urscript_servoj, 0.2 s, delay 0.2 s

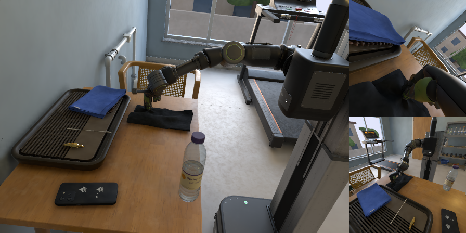R joints 95 -1 31 36 -75 -74 110, 637 -155 30, 1 -2 -100, 26 -97 2, 0, tips 15 48 111, 25 61 112, 7 55 116, -12 48 56, -26 46 51. Torso joints 699. Camera 511 864 621, 0 -85 -52, -99 -6 9
servoj([1.6660, -0.0214, 0.5432, 0.6231, -1.3004, -1.2882, 1.9228])
rq_move(255)
set_thumb([0.015, 0.048, 0.111])
set_index([0.025, 0.061, 0.112])
set_middle([0.007, 0.055, 0.116])
set_ring([-0.012, 0.048, 0.056])
set_little([-0.026, 0.046, 0.051])
set_torso([0.699])

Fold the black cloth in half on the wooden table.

servoj([1.6846, 0.0232, 0.5257, 0.6730, -1.3044, -1.2533, 1.9246])
set_thumb([0.024, 0.085, 0.087])
set_index([0.023, 0.048, 0.108])
set_middle([0.004, 0.032, 0.102])
set_ring([-0.012, 0.048, 0.055])
